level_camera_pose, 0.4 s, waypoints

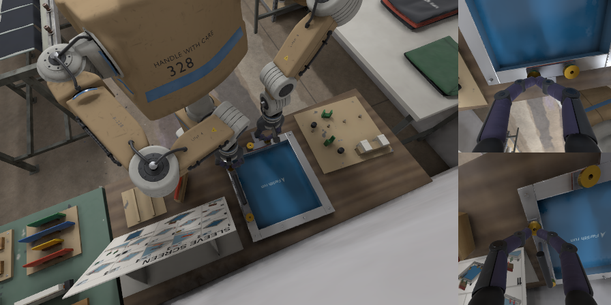R -47 755 289, -1 100 -2, 100 1 3, 7, tips 0 -13 147, 0 11 147. L 93 761 401, 0 100 0, -98 0 -20, 0, tips 0 8 144, 0 -5 145. Base. Camera 836, -6 91 41, 100 7 0
R488689322499600498600501503007t500500500i500500500 L523690350500600500402500480000t500500500i500500500 B500500500

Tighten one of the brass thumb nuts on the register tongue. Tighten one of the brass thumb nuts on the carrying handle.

R488689322500600496560503580006t500501499i500500499 L523690350500600499454499411005t500503502i500495501
